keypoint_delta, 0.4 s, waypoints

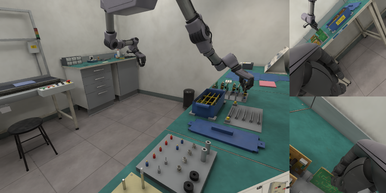R 661 341 931, 5 100 -3, 82 -5 -57, 0, tips 15 41 123, 21 52 126, 5 51 124, -11 40 61, -27 38 56. L -47 230 1458, 10 99 -3, -69 9 72, 8, tips 15 -35 124, 21 -58 125, 5 -58 125, -11 -40 66, -27 -38 59. Base. Camera 427, -2 36 93, 100 6 0

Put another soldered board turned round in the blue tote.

R500476500496500502503500497t505532482i498479490m500486491r500501496l500501498 L500500500497500503503500497t500500500i500500500m500500500r500500500l499500500 B500500500
